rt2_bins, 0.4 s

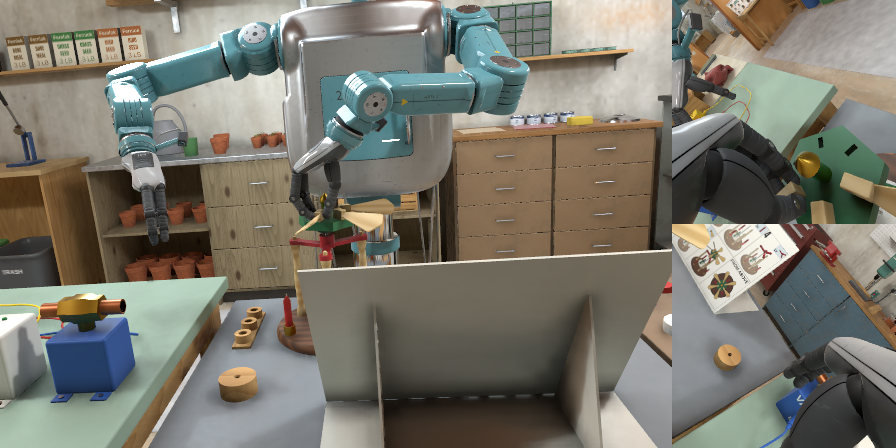R 458 -379 243, 0 1 -100, 93 37 0, 96, tips 15 -12 123, 22 106 124, 4 106 125. L 425 -94 246, 2 1 -100, 22 98 1, 8, tips 15 -36 124, 21 -59 125, 3 -59 125. Base. Camera 1400 2 469, -97 -7 -25, -5 100 -8

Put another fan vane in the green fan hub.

0 128 128 128 128 128 128 0 128 128 128 128 128 128 128 128 128 128 135 128 127 129 185 255 128 128 128 128 128 128 128 128 128 128 128 128
